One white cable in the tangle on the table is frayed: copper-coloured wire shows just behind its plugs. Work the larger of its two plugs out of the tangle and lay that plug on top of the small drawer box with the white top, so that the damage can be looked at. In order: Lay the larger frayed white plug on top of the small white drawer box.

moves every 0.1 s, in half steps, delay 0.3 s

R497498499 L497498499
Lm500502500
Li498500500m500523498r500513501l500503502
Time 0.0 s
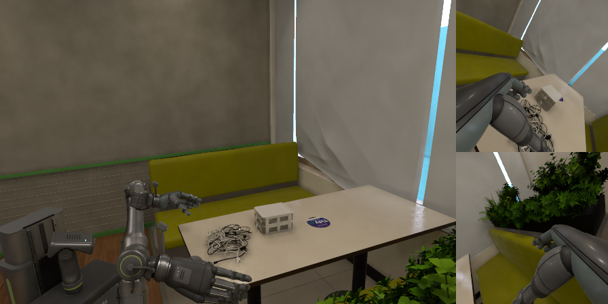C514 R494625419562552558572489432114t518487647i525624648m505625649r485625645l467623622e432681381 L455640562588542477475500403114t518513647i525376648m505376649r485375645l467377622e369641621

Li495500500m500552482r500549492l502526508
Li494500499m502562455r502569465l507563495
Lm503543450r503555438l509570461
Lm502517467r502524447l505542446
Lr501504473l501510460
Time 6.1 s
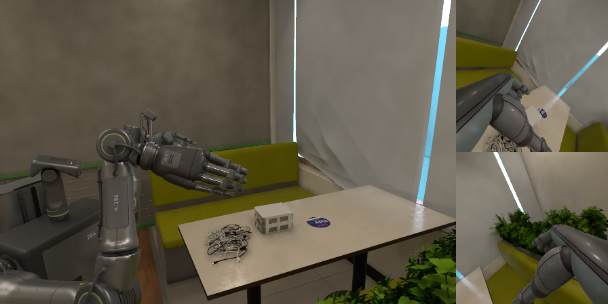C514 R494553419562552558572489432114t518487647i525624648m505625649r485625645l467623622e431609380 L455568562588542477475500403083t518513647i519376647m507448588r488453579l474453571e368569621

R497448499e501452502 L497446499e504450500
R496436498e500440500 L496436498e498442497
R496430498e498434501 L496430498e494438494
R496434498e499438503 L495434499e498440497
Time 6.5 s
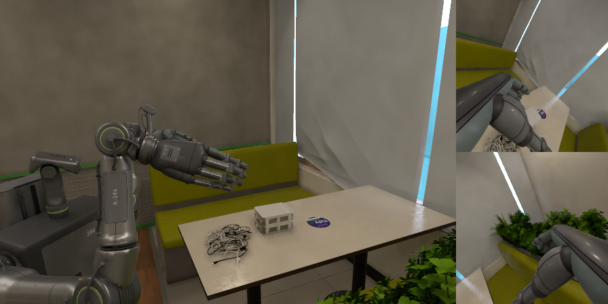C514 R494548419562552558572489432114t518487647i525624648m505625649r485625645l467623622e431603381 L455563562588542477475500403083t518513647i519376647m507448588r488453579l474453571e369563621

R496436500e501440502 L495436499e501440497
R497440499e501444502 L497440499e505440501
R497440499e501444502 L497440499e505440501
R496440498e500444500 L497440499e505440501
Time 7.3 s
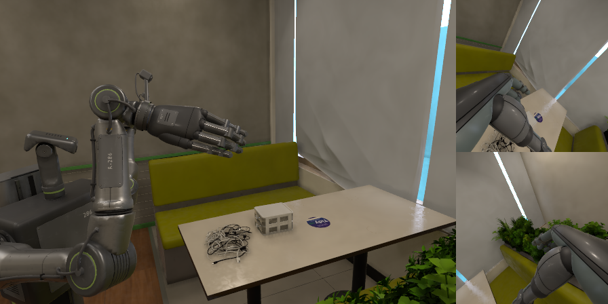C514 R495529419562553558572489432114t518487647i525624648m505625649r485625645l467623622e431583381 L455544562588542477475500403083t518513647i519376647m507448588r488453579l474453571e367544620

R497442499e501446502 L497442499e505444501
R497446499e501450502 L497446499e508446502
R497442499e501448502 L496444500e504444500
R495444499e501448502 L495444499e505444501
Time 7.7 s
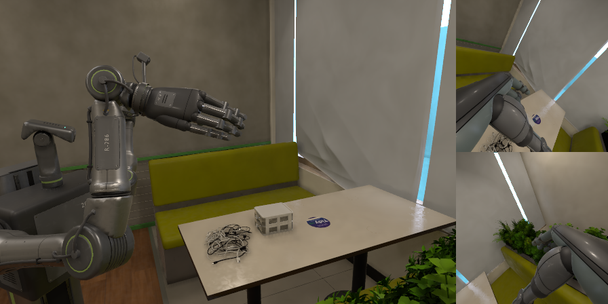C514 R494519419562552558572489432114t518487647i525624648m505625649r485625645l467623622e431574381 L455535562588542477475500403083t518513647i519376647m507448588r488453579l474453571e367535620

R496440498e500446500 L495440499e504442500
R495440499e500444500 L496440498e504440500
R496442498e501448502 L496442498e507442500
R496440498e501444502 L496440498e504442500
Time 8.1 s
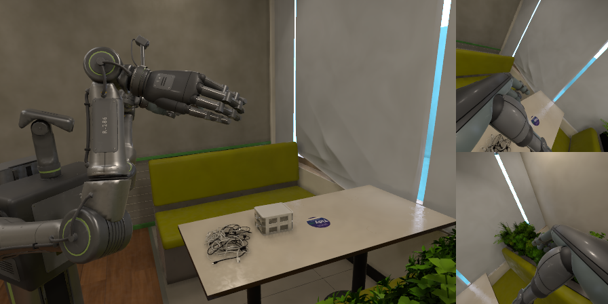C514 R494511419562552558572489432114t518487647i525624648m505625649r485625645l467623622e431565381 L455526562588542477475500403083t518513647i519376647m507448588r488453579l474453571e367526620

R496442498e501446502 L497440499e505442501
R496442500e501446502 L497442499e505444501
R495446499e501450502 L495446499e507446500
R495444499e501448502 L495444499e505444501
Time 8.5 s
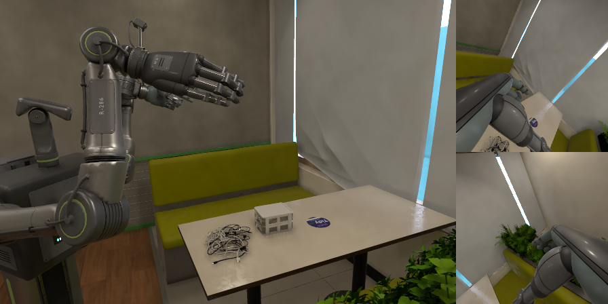C514 R494501419562552558572489432114t518487647i525624648m505625649r485625645l467623622e431556381 L455517562588542477475500403083t518513647i519376647m507448588r488453579l474453571e367517620

R496444498e501448502 L495442499e505442501
R496440498e501444502 L496440498e505440501
R496442498e501446502 L496442498e508442502
R496448500e503452501 L496448498e512444504
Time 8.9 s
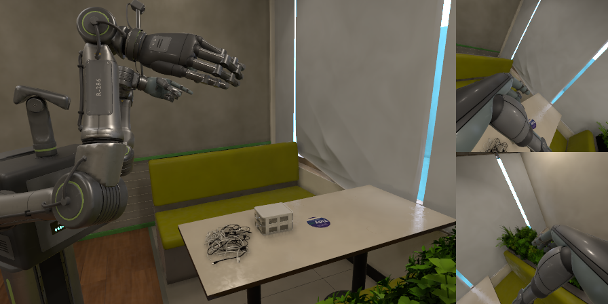C514 R494493419562552558572489432114t518487647i525624648m505625649r485625645l467623622e431548381 L455508562588542477475500403083t518513647i519376647m507448588r488453579l474453571e367509620

R496458500e503462501 L497458499e516452507
R496468500e503472501 L497468499e515464505
Le511478503
hold
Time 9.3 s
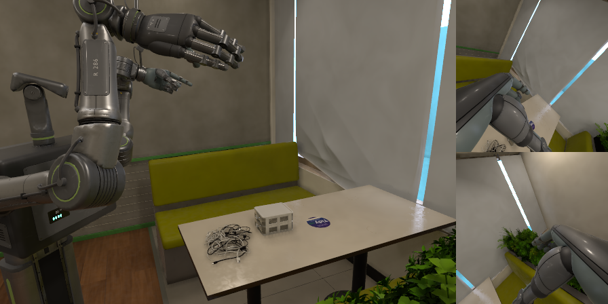C514 R494484419562552558572489432114t518487647i525624648m505625649r485625645l467623622e431539381 L455499562588542477475500403083t518513647i519376647m507448588r488453579l474453571e368500621

hold
hold
hold
L495496499
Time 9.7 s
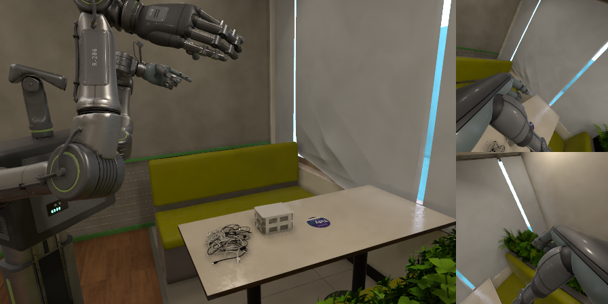C514 R494481419562553558572489432114t518487647i525624648m505625649r485625645l467623622e432537381 L455497562588542477475500403083t518513647i519376647m507448588r488453579l474453571e369497621

hold
hold
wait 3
L496498498
L498498497
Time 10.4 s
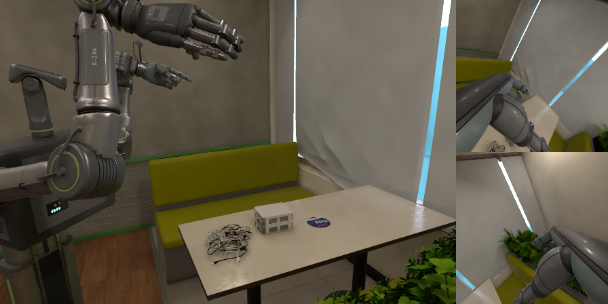C514 R494481419562552558572489432114t518487647i525624648m505625649r485625645l467623622e432537381 L455497562588542477475500403083t518513647i519376647m507448588r488453579l474453571e369497621

L503500493497502499500
L508502490494502501500
L516506488492502502500
L521508485489502504500
L528512481486504504500
L532516476484504505500
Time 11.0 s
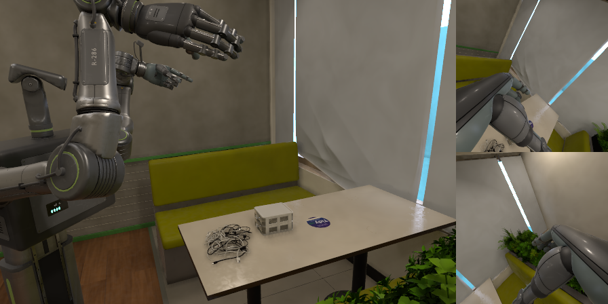C514 R494481419562552558572489432114t518487647i525624648m505625649r485625645l467623622e431537381 L456497561587542475474497403083t518513647i519376647m507448588r488453579l474453571e370497621

L537520473481506507500
L544524472479504508500
L546528468475504508500
L550534467471504510500
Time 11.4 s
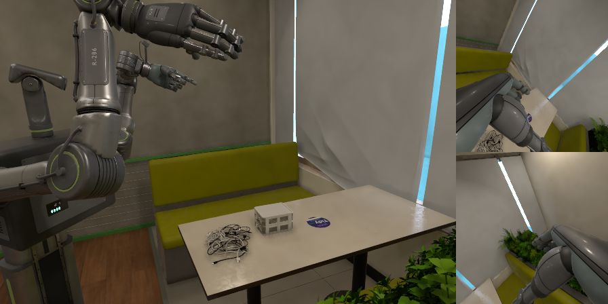C514 R494481419562552558572489432114t518487647i525624648m505625649r485625645l467623622e432537381 L462500557586542470473488405083t518513647i519376647m507448588r488453579l474453571e376495621

L554538465469502511500
L557546463466502513500
L560552464465500516500
L559558462462498518500
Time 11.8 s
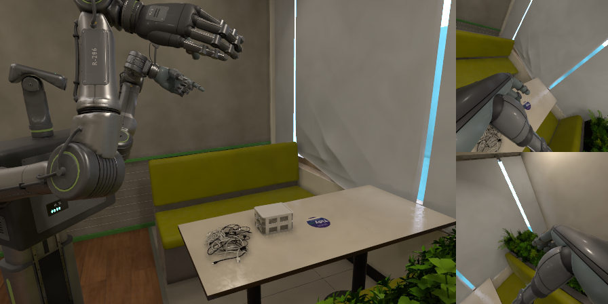C514 R494481419562552558572489432114t518487647i525624648m505625649r485625645l467623622e431537381 L472506551582541461472471409083t518513647i519376647m507448588r488453579l474453571e385494621

L562564463458496520500
L562570463457494521500
L561578466453492523500
L560584469453488526500
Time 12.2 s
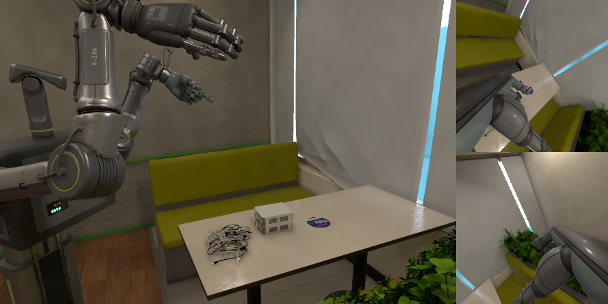C514 R494481419562552558572489432114t518487647i525624648m505625649r485625645l467623622e432537381 L482516545579540453477449417083t518513647i519376647m507448588r488453579l474453571e397494620

L559592470451484527500
L556598473450480530500
L551604476450478533500
L548608478451476534500
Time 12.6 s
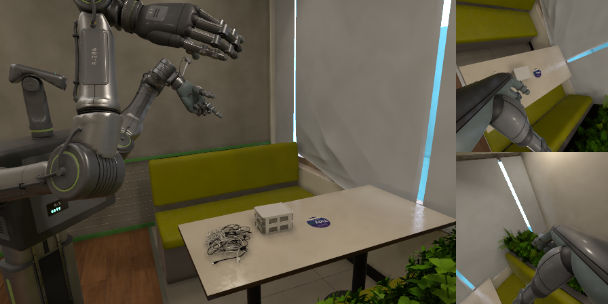C514 R495481419562553558572489432114t518487647i525624648m505625649r485625645l467623622e431537381 L492530539577538448491427433083t518513647i519376647m507448588r488453579l474453571e411500621

L544614483449472535500
L539620488450468537500
L533624492449464540500e561578512
L527628498452462540500e548574513
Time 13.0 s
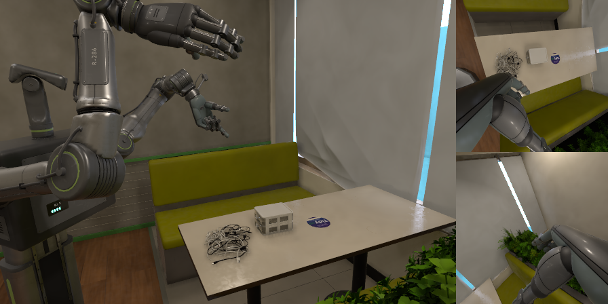C514 R495481419562552558572489432114t518487647i525624648m505625649r485625645l467623622e431537381 L500545536577538448511413453083t518513647i519376647m507448588r488453579l474453571e423508622

L521628504453458542500e540578513
L513630506455456541500e534586517
L508632509456454543500
L502632515457452545500
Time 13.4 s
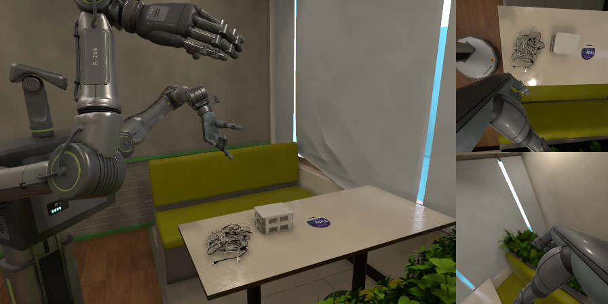C514 R495481419562552558572489432114t518487647i525624648m505625649r485625645l467623622e431537380 L506566535578541453537409483083t518513647i519376647m507448588r488453579l474453571e432520624

L497632518458452544500
L490628522461450544500
L483626522463450543500
L478622525465450542500
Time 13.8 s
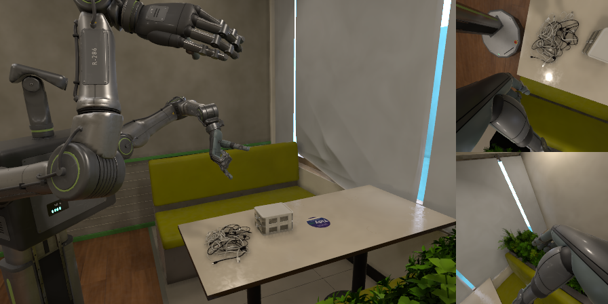C514 R495481419562552558572489432114t518487647i525624648m505625649r485625645l467623622e431537380 L508590537579550464559422521083t518513647i519376647m507448588r488453579l474453571e435534627

L474618527467450543500
L471614529469450542500
R496498498 L466608529471450541500
L462604530474450539500
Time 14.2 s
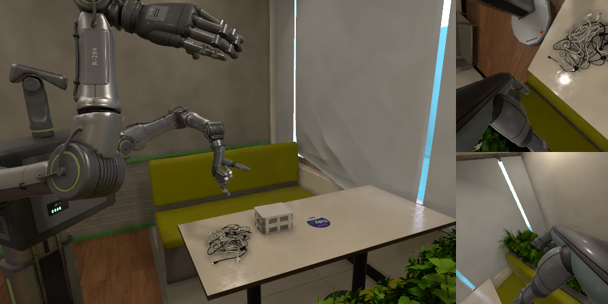C514 R494481419562552558572489432114t518487647i525624648m505625649r485625645l467623622e431537380 L506609541575561473565442549083t518513647i519376647m507448588r488453579l474453571e434547630

L460598531475452536500
L459590529478454534500
L459584529480456533500
L461578528482460532500
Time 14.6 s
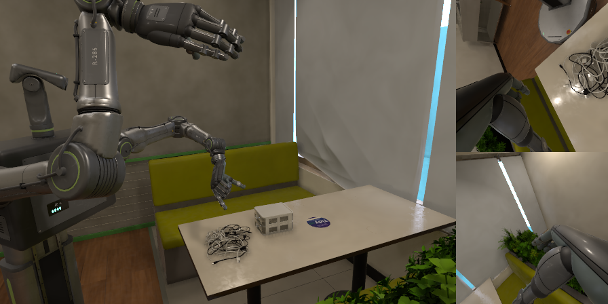C514 R495481419562552558572489432114t518487647i525624648m505625649r485625645l467623622e431537380 L501627546566573482558465574083t518513647i519376647m507448588r488453579l474453571e429558634

L461572528482462529500
L462564525485464525500
L463556524487468522500
L467550522489470521500
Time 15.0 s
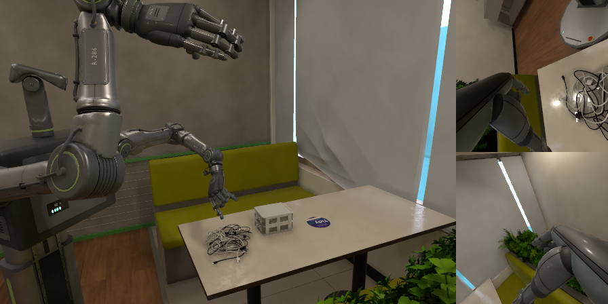C514 R495481419562552558572489432114t518487647i525624648m505625649r485625645l467623622e431537380 L494642551555583488542485590083t518513647i519376647m507448588r488453579l474453571e422568636

L469542518490474518500
L473536516491478517500
L476530514494482513500
L479522512494486510500
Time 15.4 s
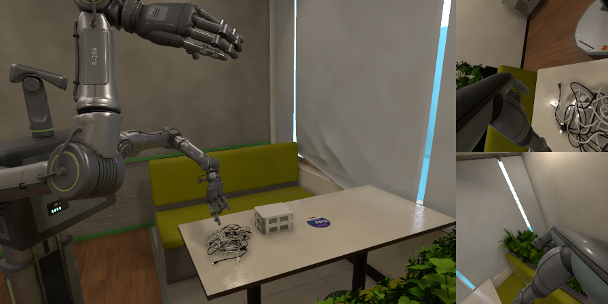C514 R494481419562552558572489432114t518487647i525624648m505625649r485625645l467623622e431537380 L488651555547588491527495596083t518513647i519376647m507448588r488453579l474453571e416573638

L485516509497490507500
L489508504498492504500
L494502501499496503500
L496498500
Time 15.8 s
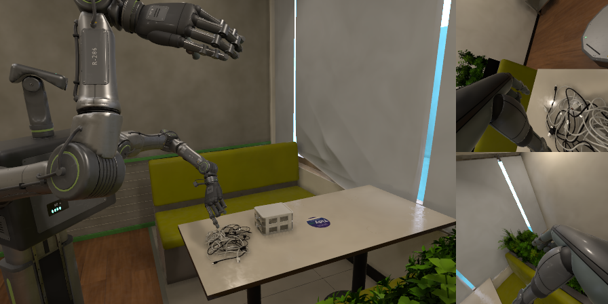C514 R495481419562552558572489432114t518487647i525624648m505625649r485625645l467623622e431537380 L486655557542590492520499598083t518513647i519376647m507448588r488453579l474453571e413576639

hold
hold
hold
hold
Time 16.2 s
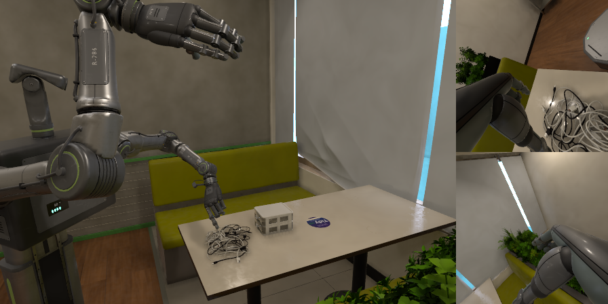C514 R495481419562552558572489432114t518487647i525624648m505625649r485625645l467623622e431537380 L485655557541591492519500598083t518513647i519376647m507448588r488453579l474453571e412576639

L496496500
L495494499
hold
hold
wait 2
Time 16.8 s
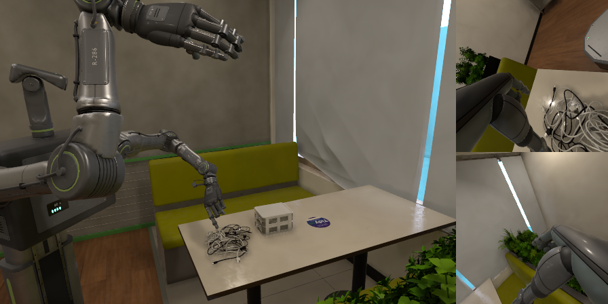C514 R495481419562552558572489432114t518487647i525624648m505625649r485625645l467623622e431537380 L485655557541591492519500598083t518513647i519376647m507448588r488453579l474453571e413575639

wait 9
L496508500t500499500i499504501
L493518500t500496501i499511502
L490528499t500493501i500513502
L487532498t500491501i500512501
L486534497t500490500i500510500
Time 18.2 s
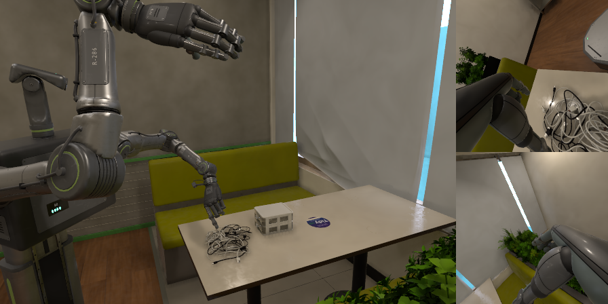C514 R494481419562552558572489432114t518487647i525624648m505625649r485625645l467623622e431537380 L484656557541591492519500598079t518511647i518381649m507448588r488453579l474453571e412577639

L485534495500498500500t500490500i500510498
L487534494t500490500i500510493
L488534496t500490499i500510487
L488534496t500490494i501509484
